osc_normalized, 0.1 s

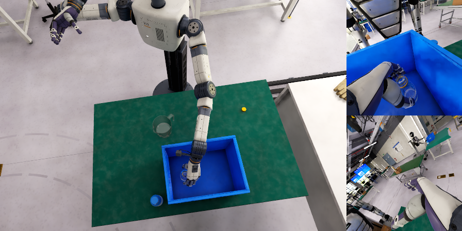R 490 -225 671, 71 66 -24, 67 -74 -4, 96, tips 15 -12 123, 21 106 124, 4 106 125, -13 107 122, -28 104 102. L 771 462 152, 18 -32 -93, -86 -51 1, 72, tips 15 -3 125, 21 -90 126, 4 -90 125, -13 -89 122, -28 -90 109. Camera 901 525 1350, -33 -21 -92, -41 91 -6

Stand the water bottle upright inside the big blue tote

[0.000, 0.000, 0.000, 0.000, 0.000, 0.000, -1.00, 0.000, 0.000, 0.000, 0.000, 0.000, 0.000, 0.000, 0.000, 0.000, 0.000, 0.000, 0.000, 0.000, 0.000, 0.000, 0.001, 0.001, 0.013, 0.000, 0.000, 0.000, -0.50, 0.000, 0.000, 0.000, 0.000, 0.000, 0.000, 0.000, 0.000, 0.000, 0.000, 0.000, 0.000, 0.000, 0.000, 0.000]
